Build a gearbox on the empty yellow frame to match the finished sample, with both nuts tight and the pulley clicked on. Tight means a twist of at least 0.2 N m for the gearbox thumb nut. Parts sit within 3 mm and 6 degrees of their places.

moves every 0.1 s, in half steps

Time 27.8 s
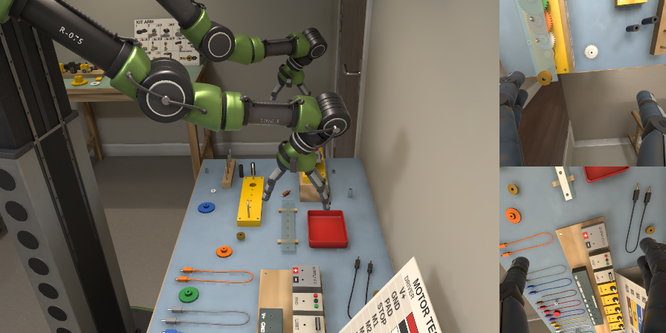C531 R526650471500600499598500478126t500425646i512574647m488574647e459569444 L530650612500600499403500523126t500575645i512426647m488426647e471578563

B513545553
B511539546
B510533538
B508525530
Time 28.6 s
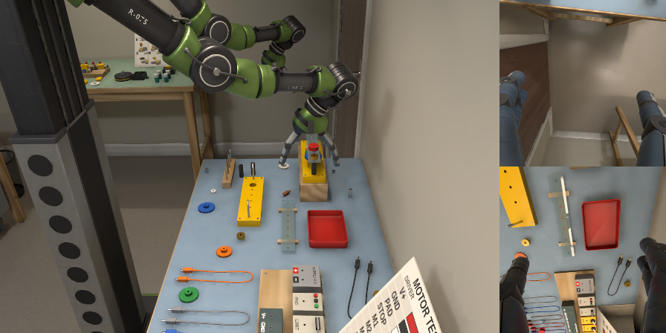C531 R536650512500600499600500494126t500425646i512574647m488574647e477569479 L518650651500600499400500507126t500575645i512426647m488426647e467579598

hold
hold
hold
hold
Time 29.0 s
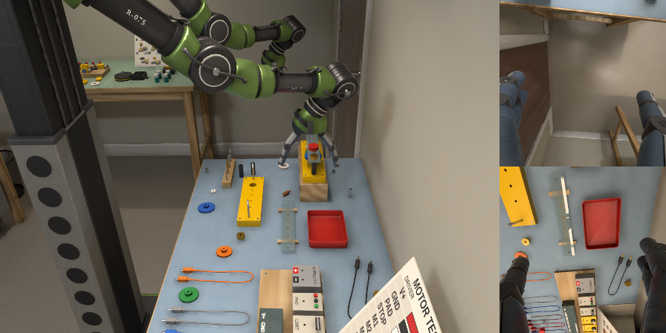C531 R536649511500600499600500494126t500425646i512574647m488574647e477569479 L518650651500600499400500507126t500575645i512426647m488426647e467578598

hold
hold
hold
hold
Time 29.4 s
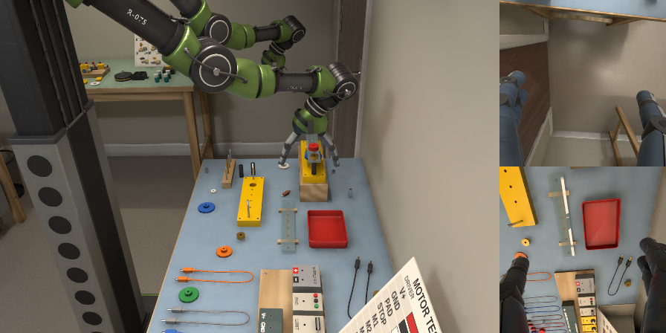C531 R536649511500600499600500494126t500425646i512574647m488574647e477569479 L518650651500600499400500507126t500575645i512426647m488426647e467578598

hold
hold
hold
hold
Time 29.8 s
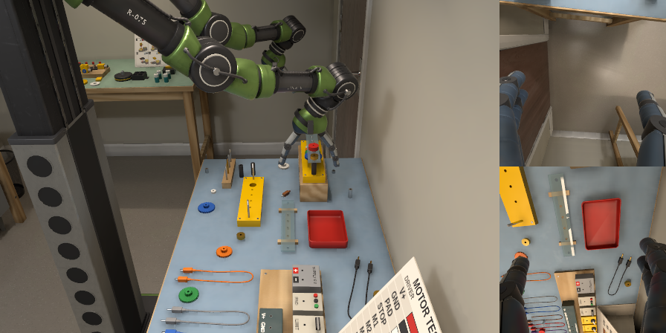C531 R536649512500600499600500494126t500425646i512574647m488574647e477569479 L518650651500600499400500507126t500575645i512426647m488426647e467578598

hold
hold
hold
hold
R498506484502496496500t500504500i500496500m500496500 L493500506502492496500
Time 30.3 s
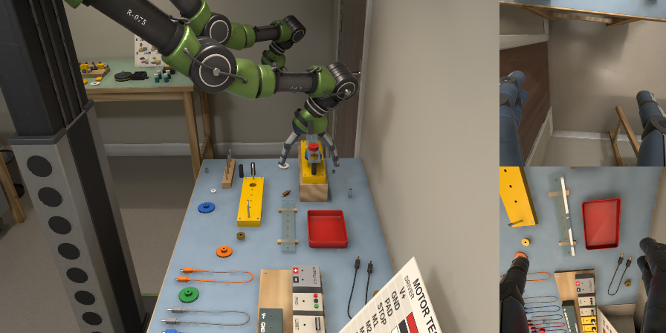C531 R536649511500600499600500494126t500425646i512574647m488574647e477569479 L518650651500600499400500507126t500575645i512426647m488426647e467578598

R501514468503494493500t500512500i500488500m500488500 L490502513504484491500
R501522452506490492500 L486504518507476490500
R499524447507488490500t500511499i500490499m500490499 L484506517508474488500
R501522444507488490500t500511499i500490499m500490499 L481506518508472488500
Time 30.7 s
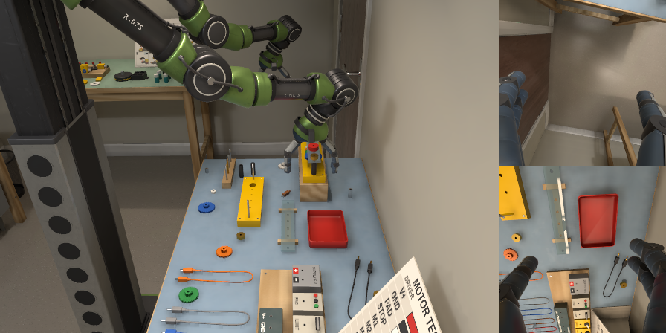C531 R537653505504600502600496499106t500438646i512561647m488561647e474573475 L517651654505600503400505496126t500575645i512426647m488426647e465580599

R500520441505488489500t500511500i500489500m500489500 L478506519507470485500
R498520440505488489500t500512500i500488500m500488500 L478504521507470485500
R496518439505486489500t500513500i500487500m500487500 L477504523508468488500
R495518438503486488500t500512500i500488500m500488500 L475504522508468488500
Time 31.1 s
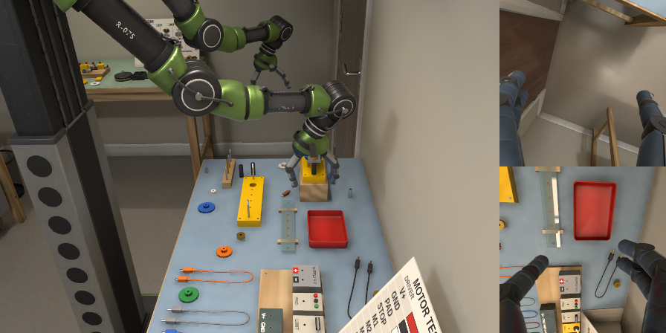C531 R537657495510599506599489506078t500452645i512547647m488547647e468579469 L513652658512599509403514478126t500575645i512426647m488426647e460582599

R491516437502486490500t500512500i500488500m500488500 L475502522508466488500
R487516435502486490500t500512500i500488500m500488500 L472502523506464487500
R485516434502484490500t500503500i500498500m500498500 L472502523506464487500
R483514435502484490500t500513498i500490499m500490499 L470500524506462487500
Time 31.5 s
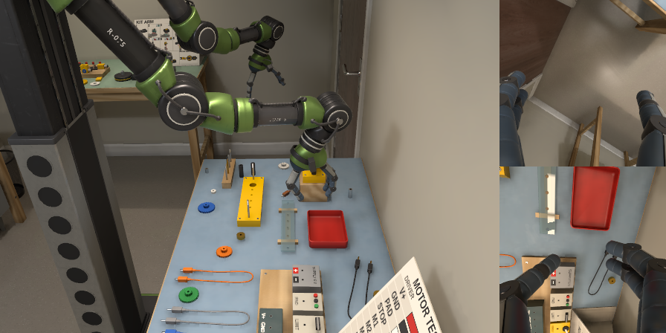C531 R536660484516598509597483515053t500465646i512535647m488535647e462584464 L509653662517597515411522459126t500575645i512426647m488426647e456584599

R479512434502484490500t500502500i500498500m500498500 L468500523508462488500
R476508432502484490500t500512498i500490499m500490499 L465498524506460487500
R474508431501484492500t500499501i500499501m500499501 L465498524506460487500
R472504431500482491500t500507499i500494499m500494499 L462498520505458489500
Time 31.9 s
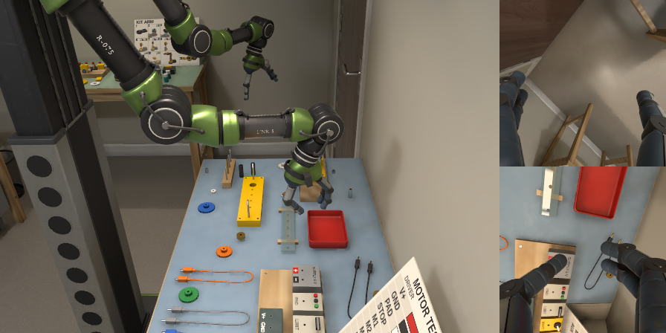C531 R533662473520597513594477524038t500473644i512528646m488528646e454589459 L504653667519595523425530440126t500575645i512426647m488426647e451586599

R472502431500482491500t500496501i500502500m500502500 L461498520505458489500
R470498430500482491500 L461496520505458489500
R469498432499484493500 L459496519505456489500
R467496431499484493500 L459494519503456488500
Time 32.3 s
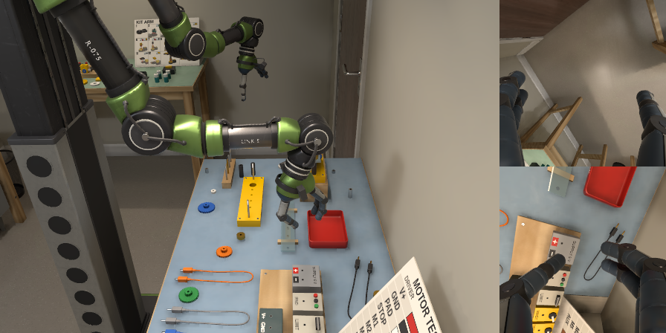C531 R528662461524596515590472534042t500470645i512530646m488530646e446592455 L497653671518593531445536424126t500575645i512426647m488426647e446588597

R465496432498484495500 L457492518502456490500
R462496433498482495500 L455492517502456490500
R462496433498482495500 L453492516502454490500
R465494432498482495500 L451490516500454489500
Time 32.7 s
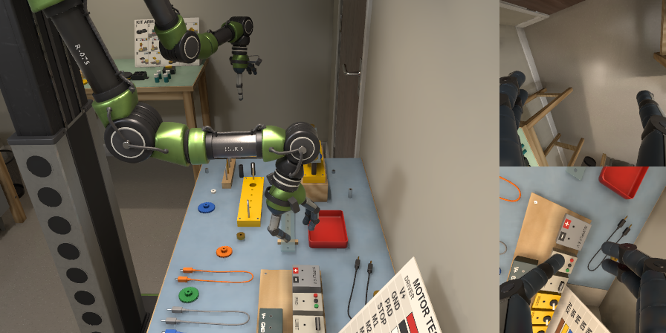C531 R522661450525595517585470543043t500469645i512530646m488530646e438595452 L490652674515592537470540413126t500575645i512426647m488426647e441590596

R468490433498482495500 L449488512500454491500
R468488433497484497500 L449488512500454491500
R466486434495484496500 L449488510500454491500
R466484434495484496500 L448488508499454493500
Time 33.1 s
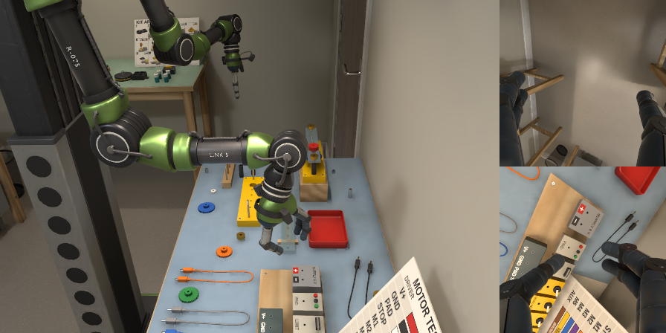C531 R517659438526595519579468552043t500469645i512530646m488530646e432596451 L481650677509591540497540408126t500575645i512426647m488426647e437591594

R464482434495484498500 L447486507497454492500
R464480434496484498500 L447486505497454492500
R467478433496484498500 L447486505497454492500
R467478433496484498500 L448484503497454492500
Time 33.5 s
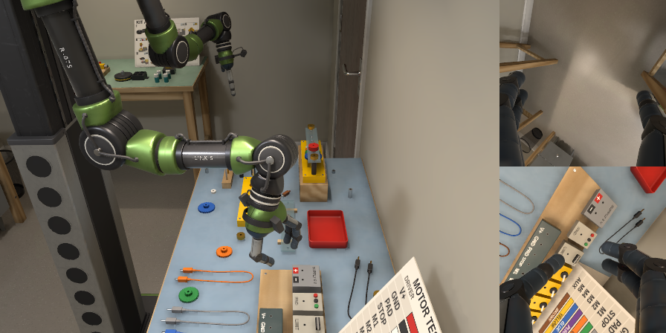C531 R511656427525595519573468561043t500469645i512530646m488530646e427597450 L472648678502592540525538411126t500575645i512426647m488426647e433593592

R468478433495486498500 L449484501497454492500
R468476433494486499500 L450484500497456492500
R467476433494486499500 L450486500496456494500
R466476428494486499500 L450484500494456493500
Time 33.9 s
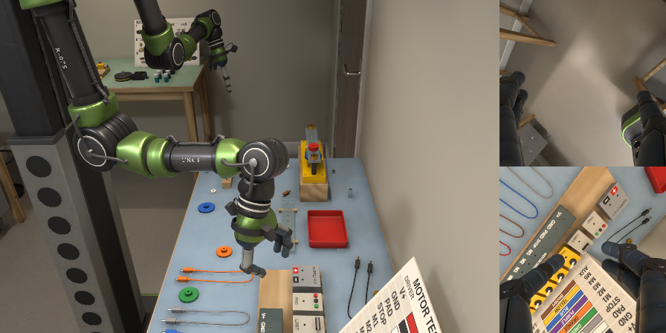C531 R506652415524595519567469568043t500469645i512530646m488530646e425597449 L464646679496593537550534420126t500575645i512426647m488426647e430594590

R466476428494486499500 L450484500494456493500
R466474428493486501500 L450482500494458493500
R468474429493486501500 L451482498494458493500
R467472426493488501500 L451480496494458493500
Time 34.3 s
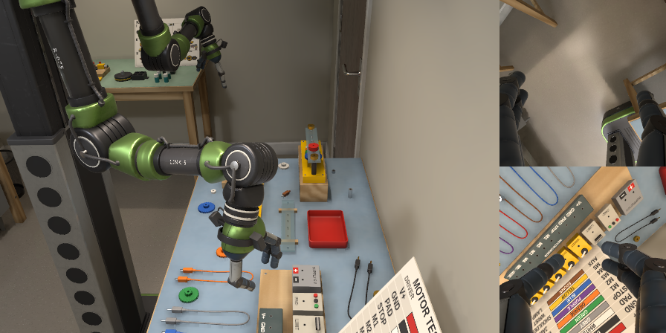C531 R500648403523596518561472574043t500469645i512530646m488530646e424597448 L455643679491594532570529435126t500575645i512426647m488426647e427594589

R465474425493488501500 L455480493494460493500
R464474425492488503500 L458480492492460492500
R464476423492488503500 L458480490492460492500
R464474425491490505500 L461480489492462492500
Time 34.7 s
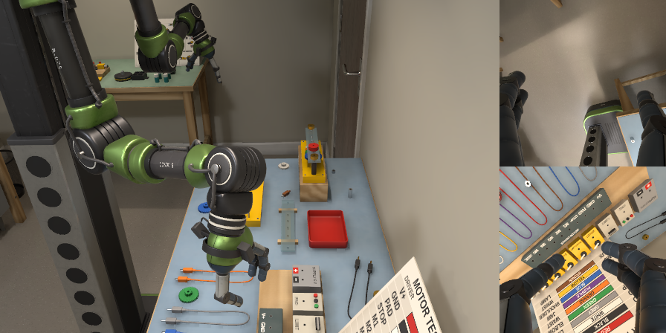C531 R494643390520597515555476580043t500469645i512530646m488530646e425597446 L448640677488596525585523453126t500575645i512426647m488426647e425595588

R462474424491490505500 L459480488492462492500
R458472427493490506500 L462480487492464492500
R456474426493490506500 L464480488493464490500
R455474429493490506500 L465480489493464490500
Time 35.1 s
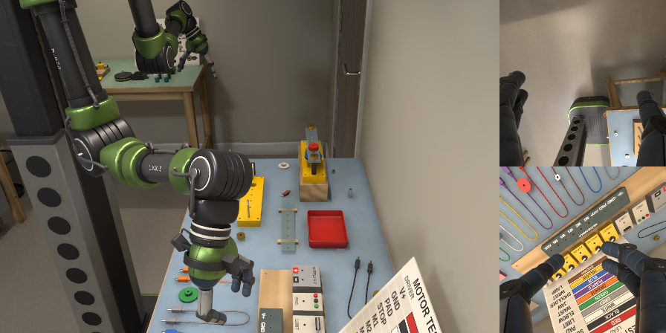C531 R488639377517598513551481584043t500469645i512530646m488530646e426596442 L442637675488598518595517472126t500575645i512426647m488426647e423595586

R453472429491490505500 L465480489492466492500
R452472430490492507500 L468480488492468492500
R450472430490492507500 L470482489492468492500
R451474432492492508500 L473482488493468490500
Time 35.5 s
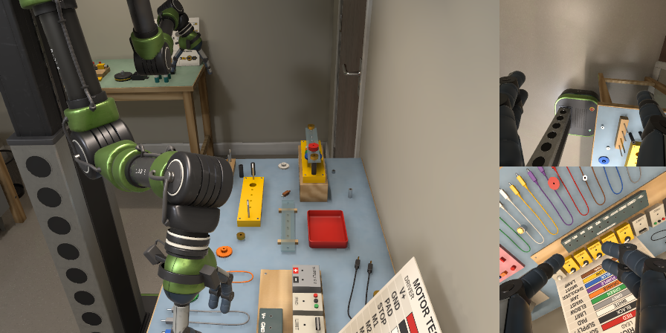C531 R480634364513599509547486587043t500469645i512530646m488530646e427596439 L436633673490599511599511492126t500575645i512426647m488426647e422596584

R448472435492492508500 L473482486492470492500
R447472437491494509500 L475482487492472492500
R445472441491494509500 L476482489492472492500
R446474443493494510500 L478482490493474490500
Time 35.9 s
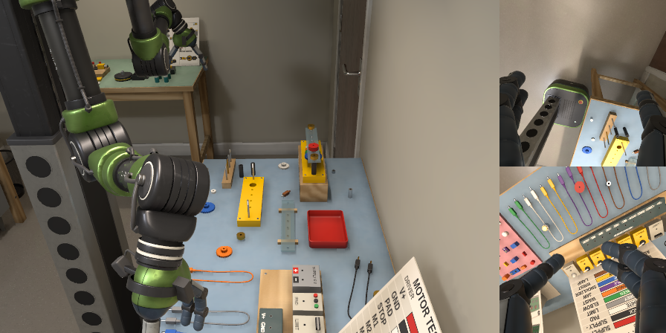C531 R471629353507600505543493590043t500469645i512530646m488530646e427595435 L432630671493600505599506509126t500575645i512426647m488426647e421596583

R447474446494494508500 L480480491493474490500
R448476450494494508500 L481482489493476490500
R450476456494496508500 L483484488494478493500
R464482468 L489488491495486496500
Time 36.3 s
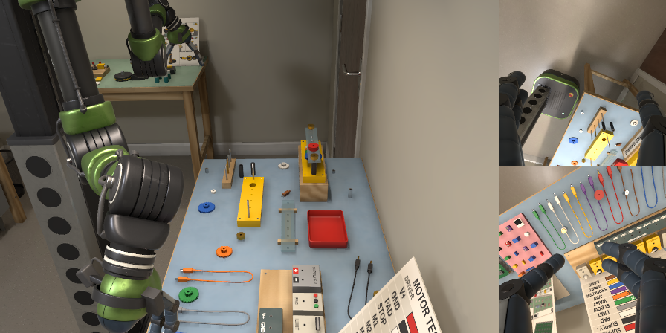C531 R462625344502600502541498591043t500469645i512530646m488530646e427594431 L429627669498600501597501524126t500575645i512426647m488426647e420596582

R481490485
hold
L499500502
hold
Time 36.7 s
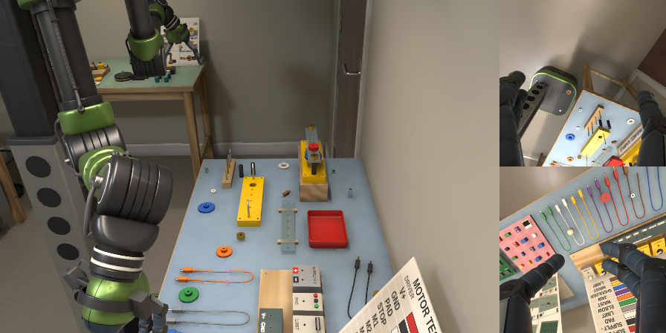C531 R460624342501600501540499591043t500469645i512530646m488530646e427594430 L429626668499600500596501527126t500575645i512426647m488426647e420596582

hold
hold
hold
L496500500
hold
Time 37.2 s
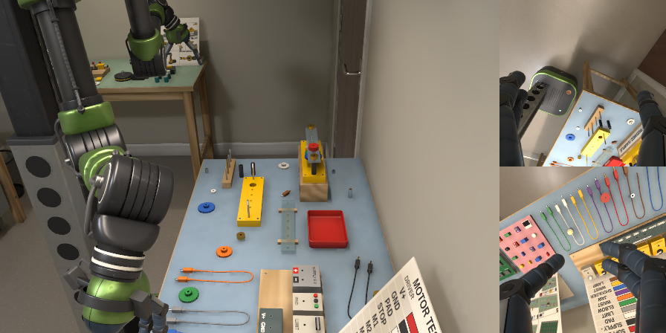C531 R460624342501600501540499591043t500469645i512530646m488530646e427594430 L429626668499600500596501526126t500575645i512426647m488426647e420596582

hold
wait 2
R498504499 L498504499
R498514499e500514500 L498514499e501516498
R497526501e500528500 L498526499e501530498
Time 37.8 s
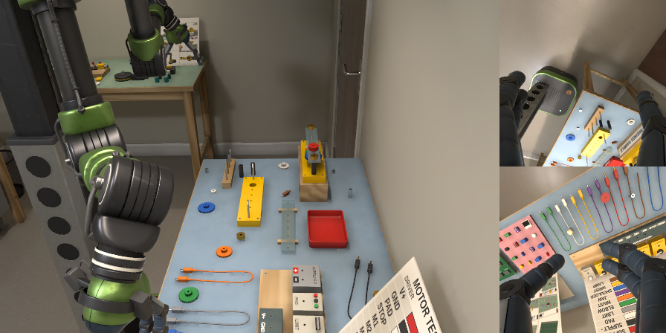C531 R460625342501600501540499591043t500469645i512530646m488530646e427594430 L428627669499600500596501526126t500575645i512426647m488426647e420596582

R497540501e500544500 L498540499e500544500
R500550500e499550502 L498548499e501550498
R500560500e499552502 L497560501e500552496
R500560500e498552504 L497560501e500552496
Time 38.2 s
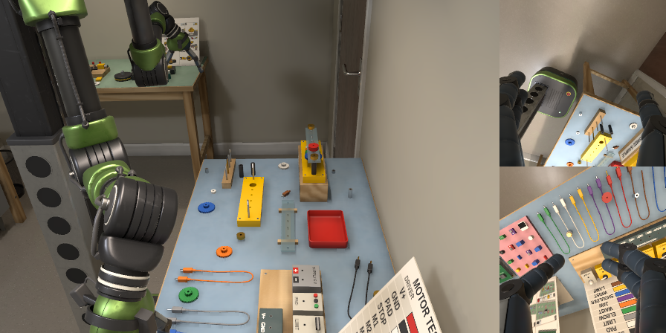C531 R460633342501600501540499591043t500469645i512530646m488530646e427602430 L428636668499600500596501526126t500575645i512426647m488426647e420605582

R497556501e499552502 L500556500e501552498
R498554499e499552502 L500554500e501552498
R498550499e500552500 L500552500e501552498
R498550499e500552500 L497552501e501552498
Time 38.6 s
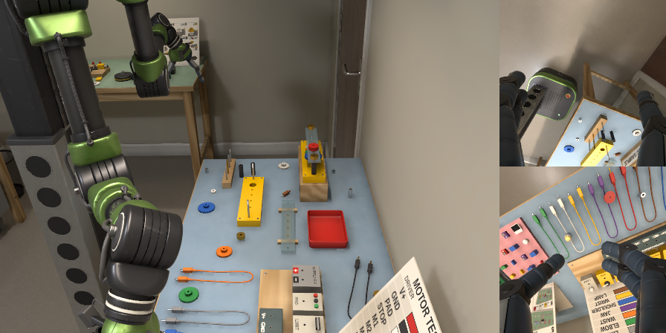C531 R460643342501600501540499591043t500469645i512530646m488530646e427612431 L429646668499600500596501526126t500575645i512426647m488426647e420614581

R498552499e500552500 L497552501e501552498
R497550501e500552500 L497550501e500552500
R497552501e499552502 L497550501e500552500
R497548501e500552500 L498548499e500552500
